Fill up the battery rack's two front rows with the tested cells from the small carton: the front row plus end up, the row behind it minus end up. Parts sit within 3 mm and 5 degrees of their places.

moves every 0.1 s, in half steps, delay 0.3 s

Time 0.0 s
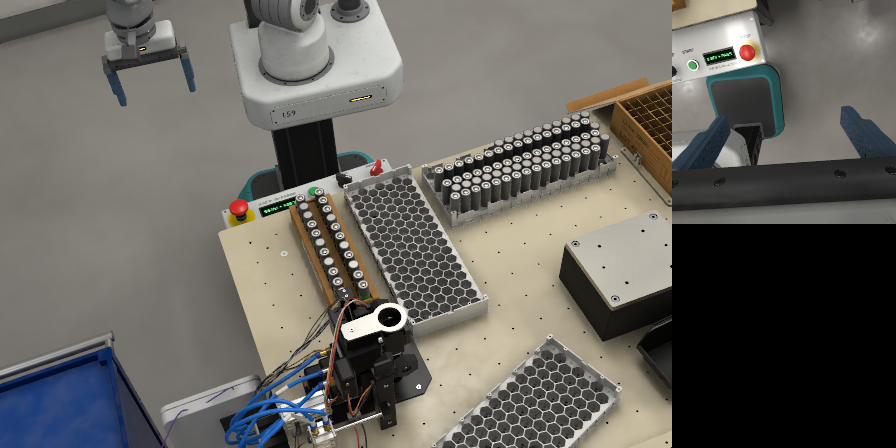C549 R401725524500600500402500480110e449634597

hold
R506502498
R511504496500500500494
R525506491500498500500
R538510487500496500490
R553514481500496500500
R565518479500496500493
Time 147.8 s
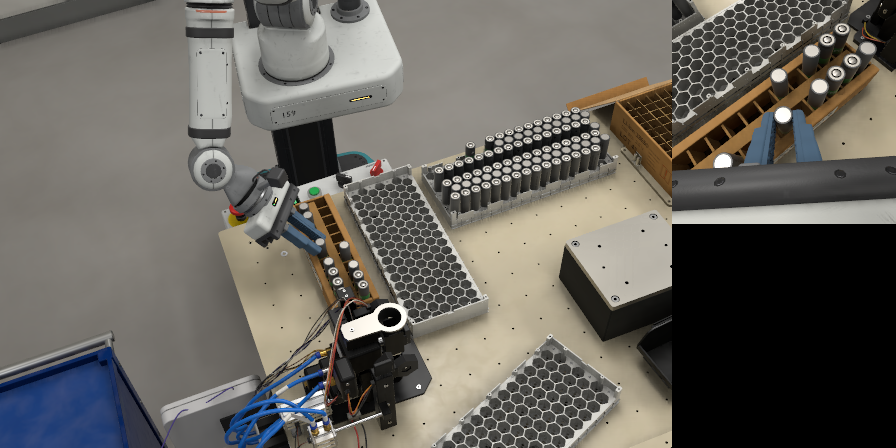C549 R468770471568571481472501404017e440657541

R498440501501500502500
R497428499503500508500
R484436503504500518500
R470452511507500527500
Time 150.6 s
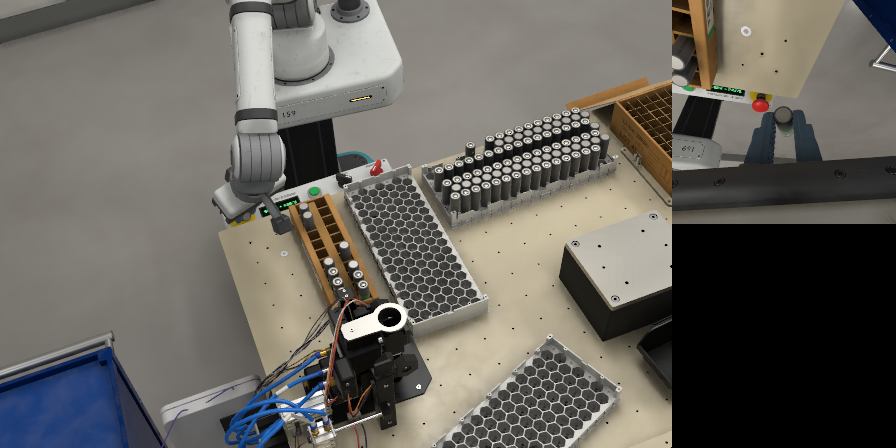C549 R436759481470587538420499440017e453659538

R501528502519512510500
R501532502517510511500
R498536501514506510500
R498538501513502506500
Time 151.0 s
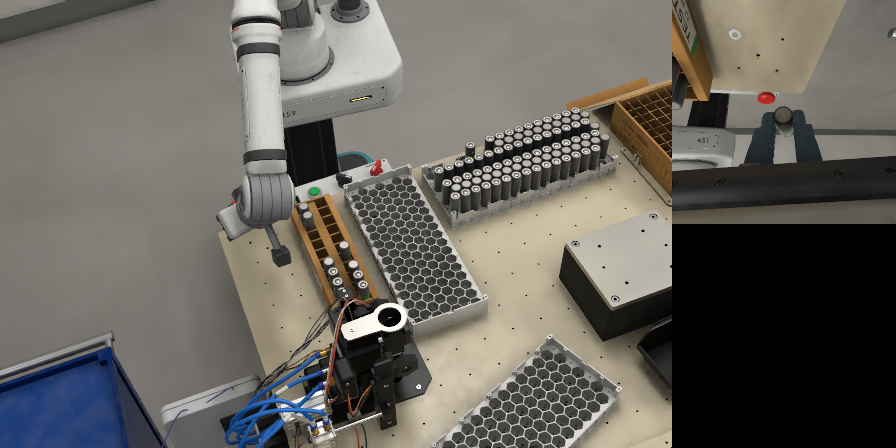C549 R435765481467578554415500448017e454669528

R500540500508500504500
R500538500
R500534500
R500530500
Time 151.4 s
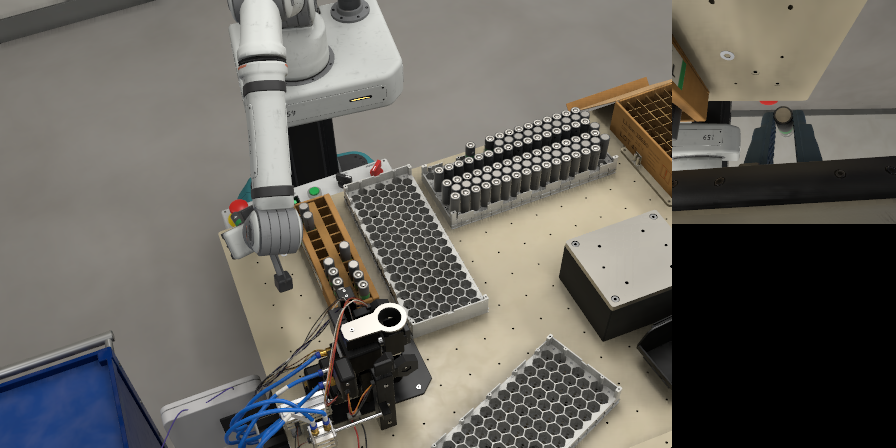C549 R435773481464571561413499450017e455677521

R500524500
R501518502
R499512503
hold
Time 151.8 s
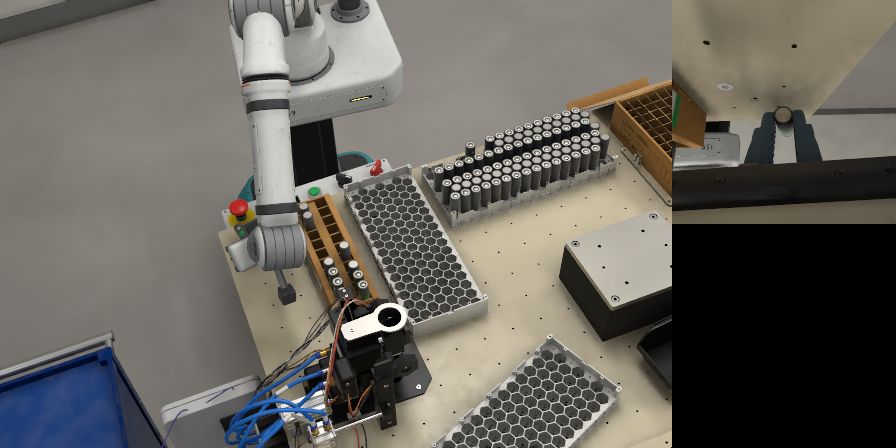C549 R435780481464570561413499450017e455681519

R500502500
hold
hold
hold
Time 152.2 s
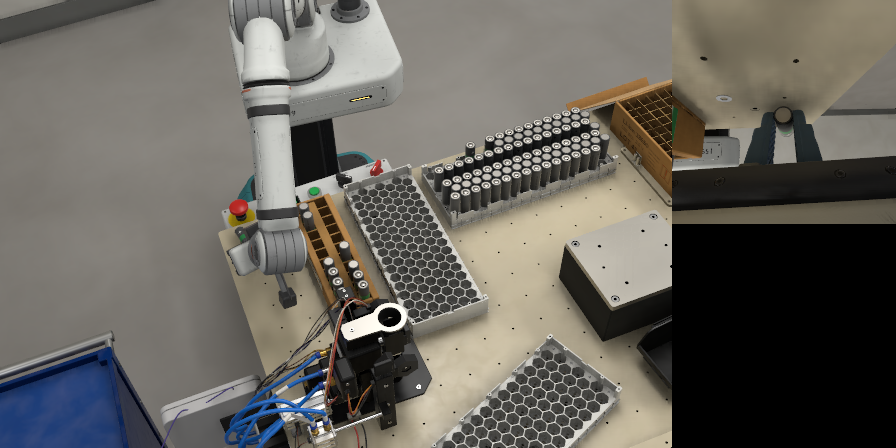C549 R435782481464571561413499450017e455682518

R501502502500500500514
R501502502500500500513
hold
hold
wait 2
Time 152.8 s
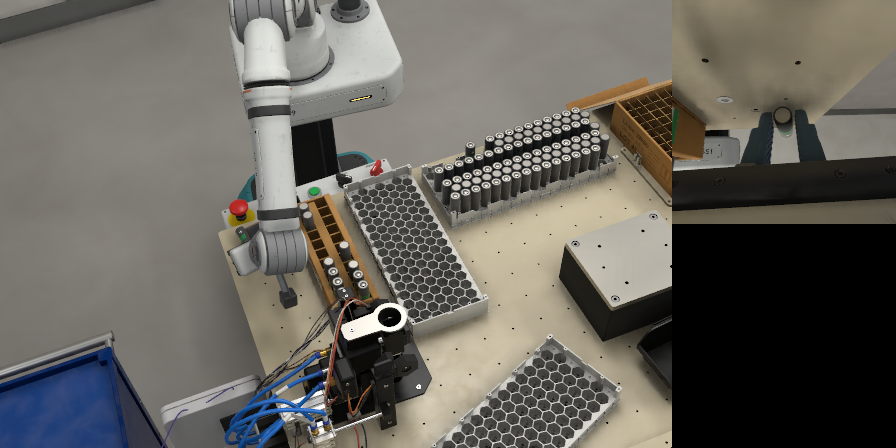C549 R435782481464570561413499450026e455682518

hold
hold
R500498500497500499508
R498496501497500497500
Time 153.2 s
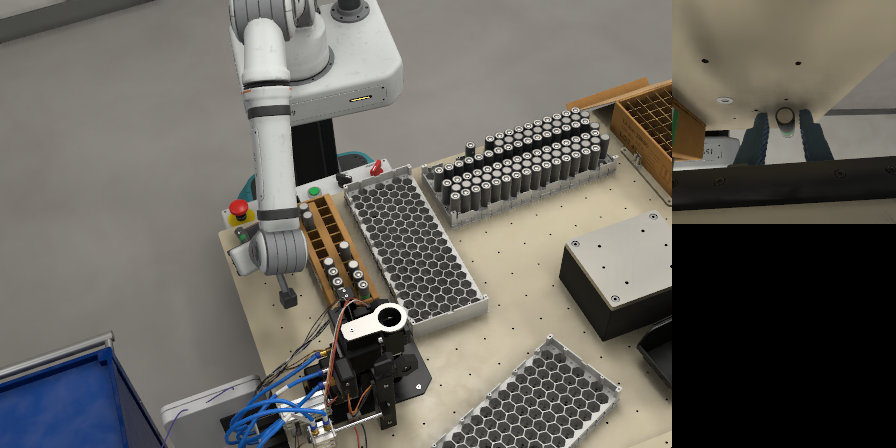C549 R435782481464570561413499450030e455682518

R499492503492500496500
R499492504487500494500
R498494507481500490500
R496496506478500486500
R496498506476500485500
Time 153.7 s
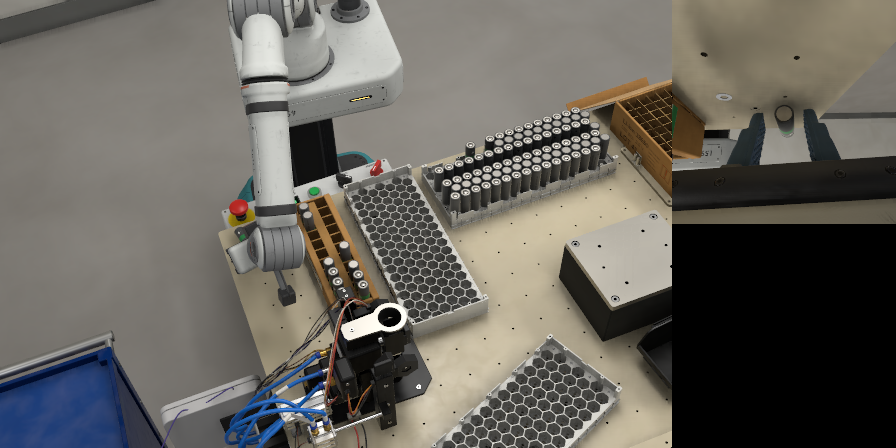C549 R435781481466574558413499450038e454678521

R496498506473500484500
R496498506471500483500
R496498506471500483500
R496498506471500485500
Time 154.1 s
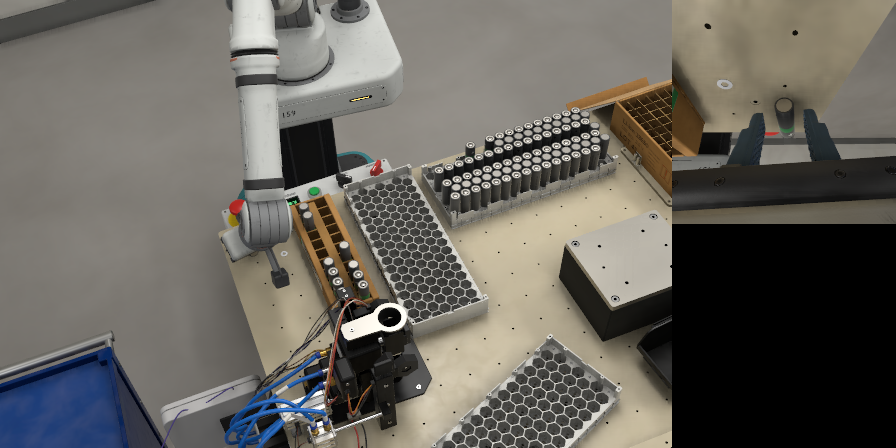C549 R434781483474585545413500450038e451668528

R496498506471500483500
R496498508471500483500
R496498508471500483500
R498498507471500483500
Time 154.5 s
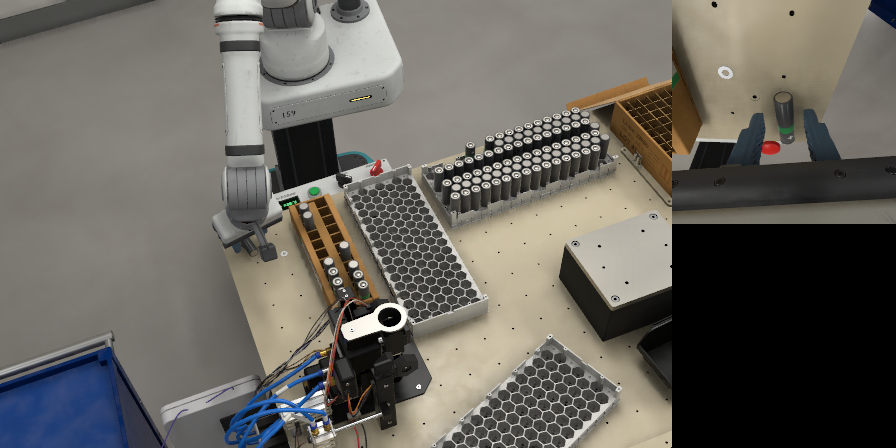C549 R434780484485596525413499450038e447659538

R496498508471500483500
R496498506471500483500
R496498506473500484500
R496498506476500485500
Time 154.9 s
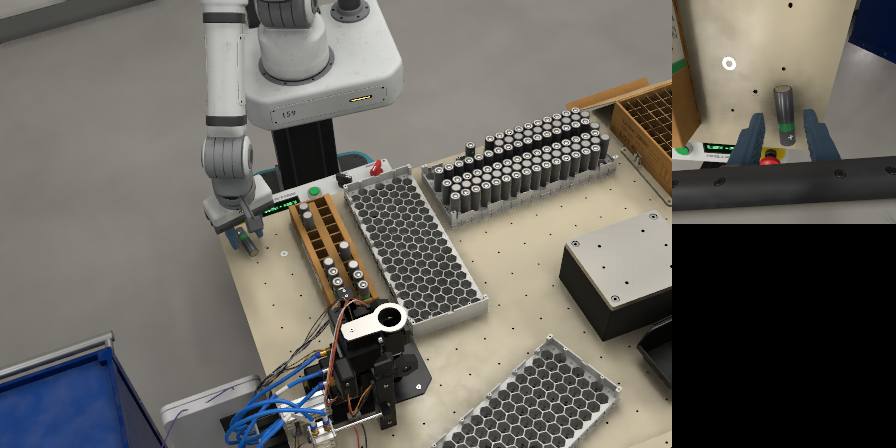C549 R433780486498600504413500450038e444652547

R497498503476500487500
R496498501479500488500
R497500503481500490500
R499500504483498489500
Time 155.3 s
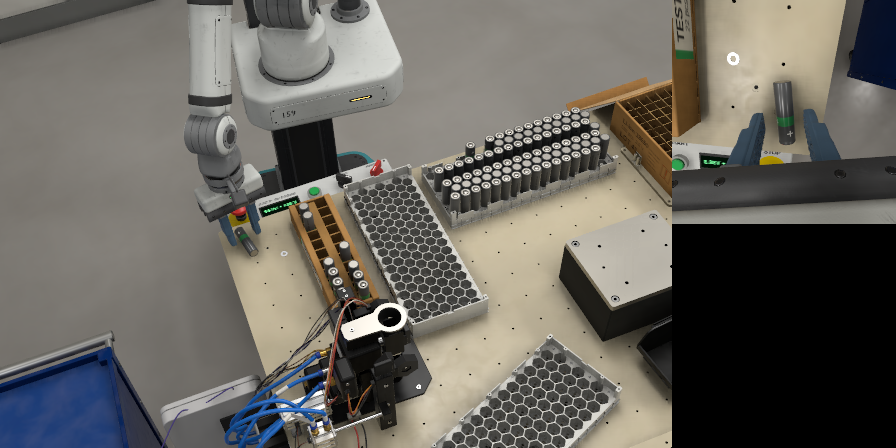C549 R432780487509598484413500450038e440649553

R499498504484498491500
R499498504484500491500
R497500503486500490500
R497498503486500490500
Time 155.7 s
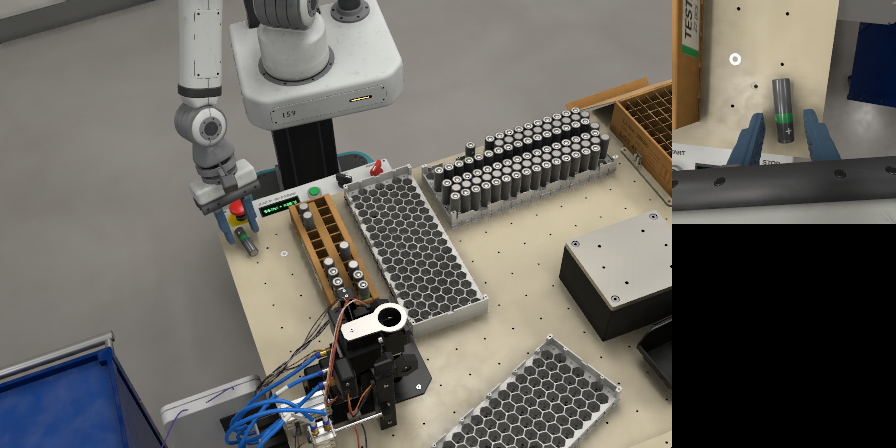C549 R431779487517594471413500450038e437648555

R497498503484500491500
R497498503482500491500
R497500503481500490500
R497500503481500490500
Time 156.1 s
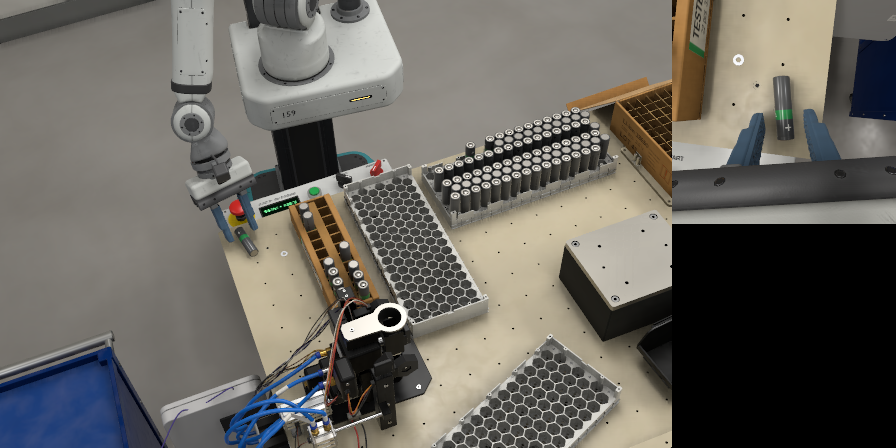C549 R431779488524589461413501450038e434648557

R498500505481500490500
R498502505481500490500
R497506503484500491500
R496504501487498494500
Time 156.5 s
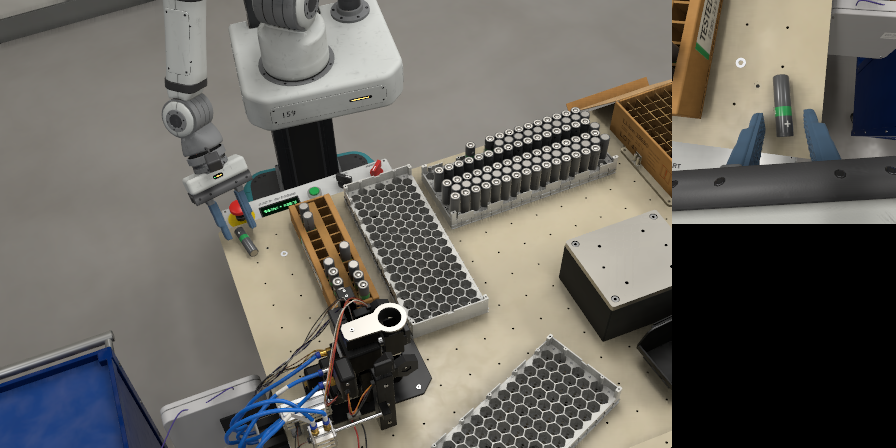C549 R430779489529582451413501450038e431648557

R499504503490498495500
R499502503492500496500
hold
R500500500499500498500
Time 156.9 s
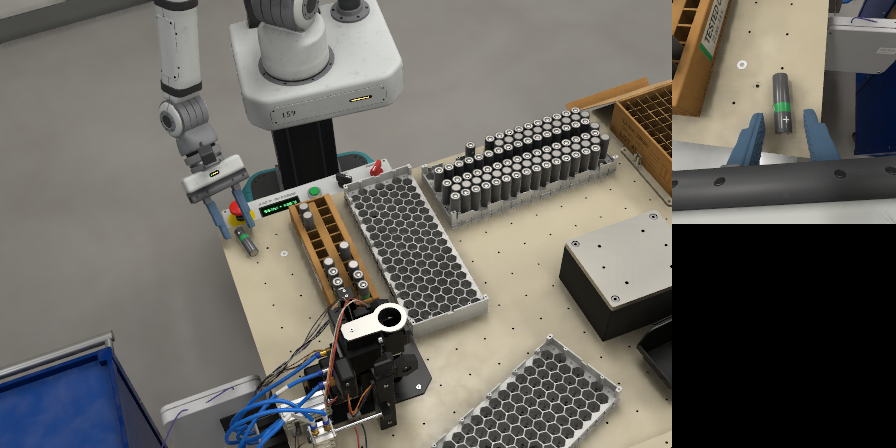C549 R429780490534574442414500450038e426651555

hold
hold
hold
hold
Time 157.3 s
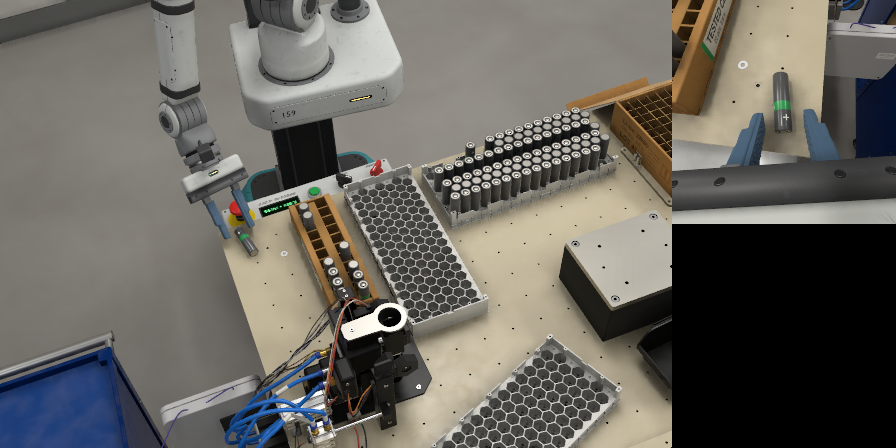C549 R429780490536571439414500450038e425652554

R502502499
R502504499500502500500
R503504501
R503504501
hold
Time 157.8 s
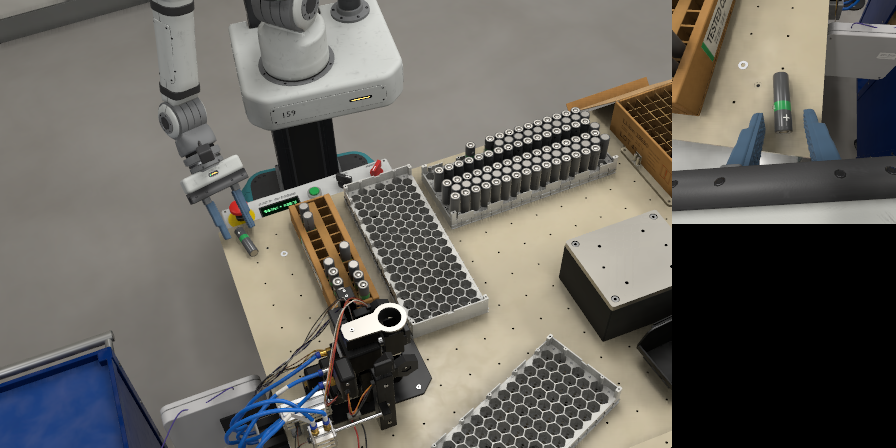C549 R429781490536571439414501450038e425652554

hold
R500500500500500500462
hold
hold
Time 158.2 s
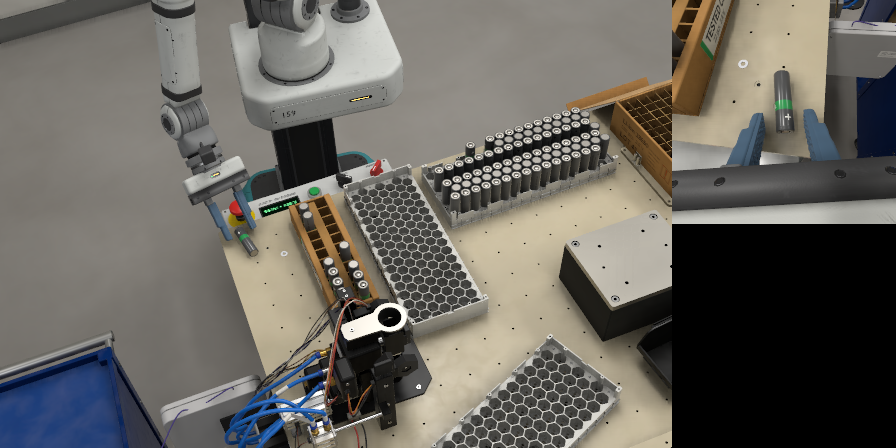C549 R430781490536571439413501450038e425652553

hold
hold
hold
hold
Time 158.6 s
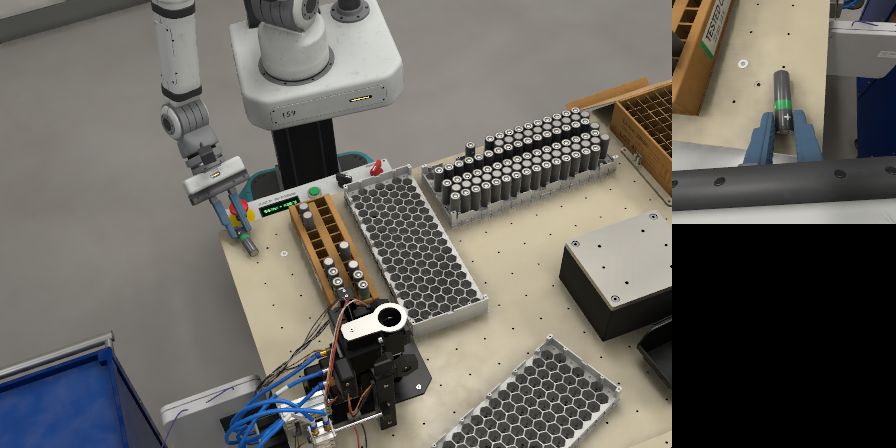C549 R430782490536571439413501450017e425653553

hold
R500492500
R498482501
R500468500
R500454500
R500442500501500502500
R499434503503500503500
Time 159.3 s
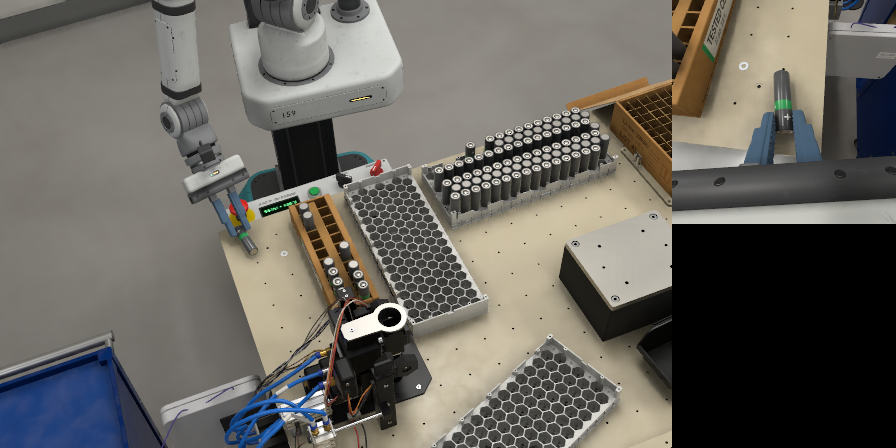C549 R430780490535571439413501450017e425651555

R498434501508500506500
R498436501513500506500
R502442499513500506500
R504448501513500508500
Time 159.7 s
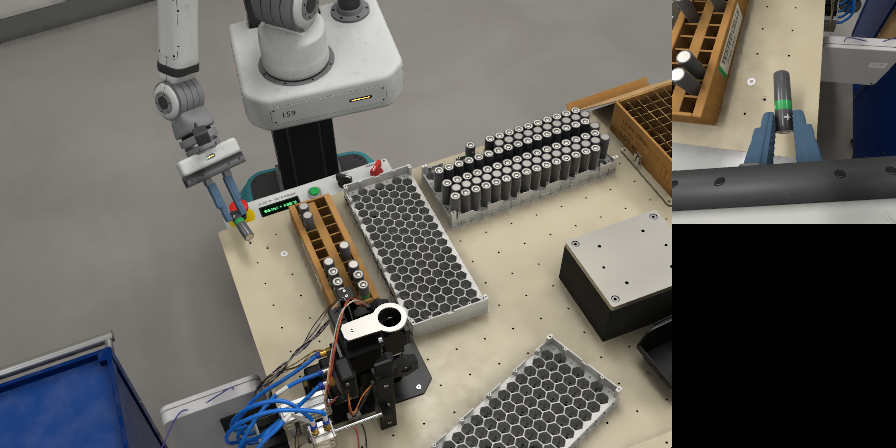C549 R430768490535572440413500450017e431644565

R511454502515500507500
R518458502515500507500
R525464506516500509500
R533470510516500509500
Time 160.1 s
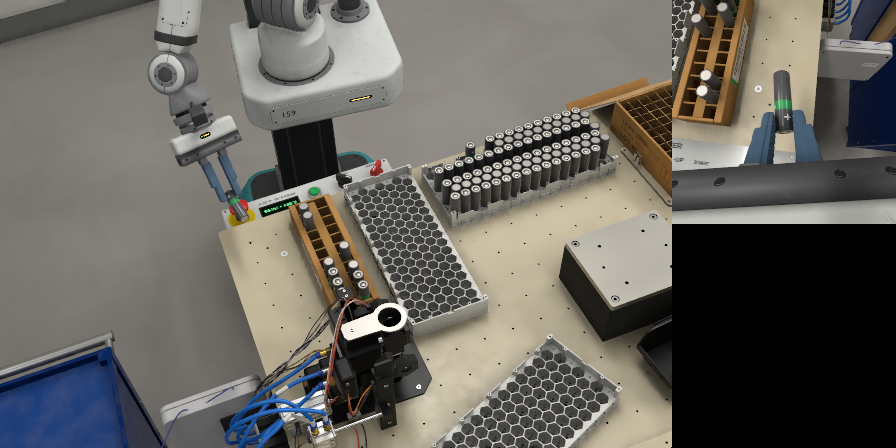C549 R430756490530579447413500450017e439639576

R540478511518500509500
R544484512520500510500
R547488513521500512500
R550490514521502512500
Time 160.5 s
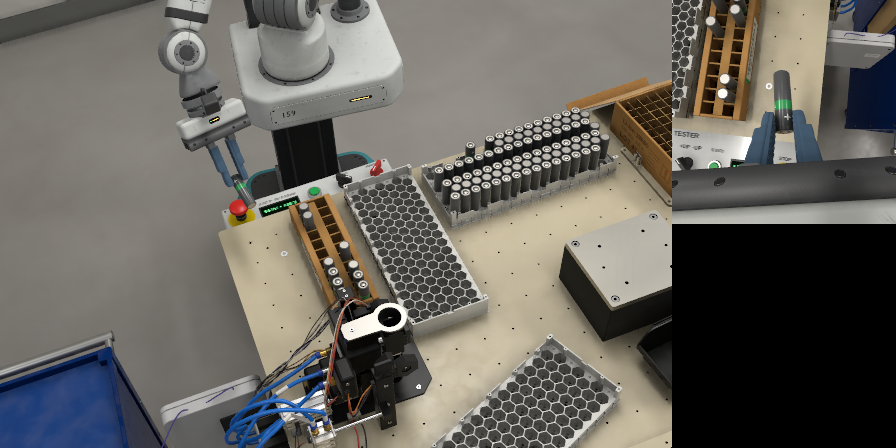C549 R436747492524588458413500450017e447636584

R552492516521502512500
R554496515524504513500
R557498516529504515500
R561500517531504515500
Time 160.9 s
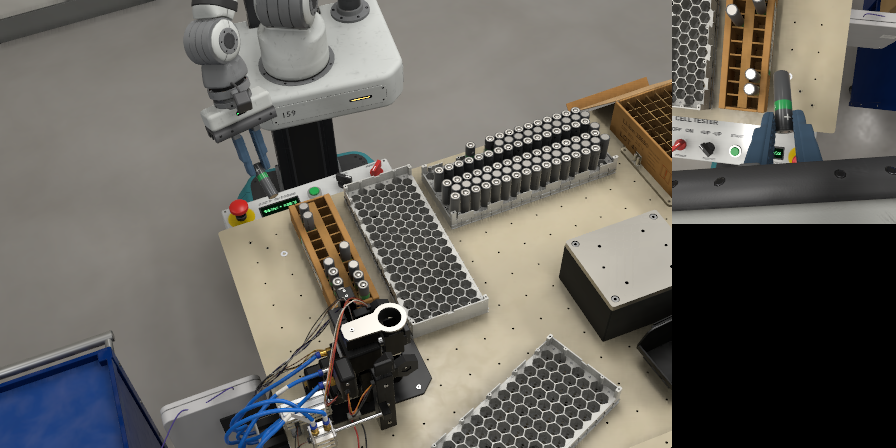C549 R447745495516595472413500451017e451635586

R565502517531504515500
R565502517531506515500
R564500518531506515500
R562500519531506515500
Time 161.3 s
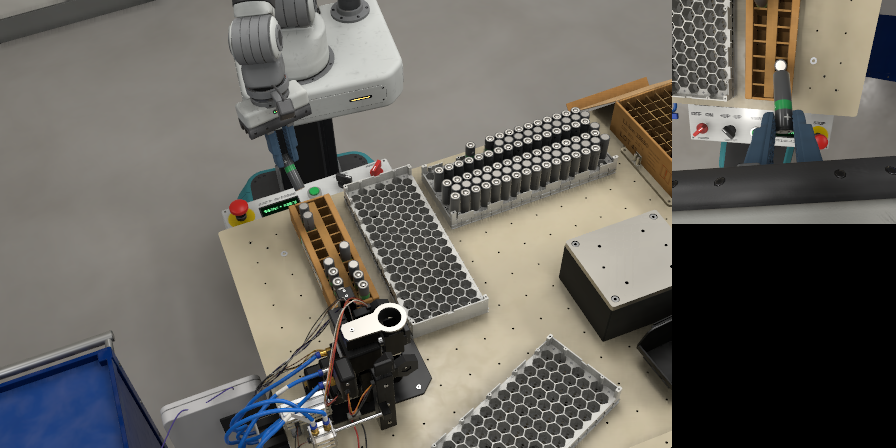C549 R459744498504600492412500453017e455637581

R562502521530506513500
R563502522530506513500
R566502524532506512500
R569500522532506512500
